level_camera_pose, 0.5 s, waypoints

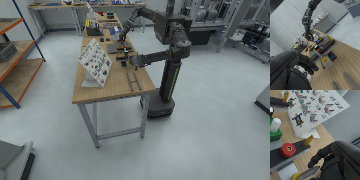R -123 561 1407, -1 100 -3, -82 -2 -58, 6, tips 5 26 104, 21 51 105, 5 38 63, -9 35 56, -18 34 51. L 11 524 849, -8 94 33, 23 34 -91, 52, tips 13 -7 105, 20 -71 106, 6 -72 105, -9 -34 55, -18 -33 50. Base. Camera 1595, 1 67 74, 100 -2 0
R469640602499600497418498442006t500500500i500500500m500500500r500500500l500500500 L503631462492594533523534409052t500500500i500500500m500500500r500500500l500500500 B500500500

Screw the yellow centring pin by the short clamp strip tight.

R469640602499600497418498442000t507513500i498487497r500500499l501500499
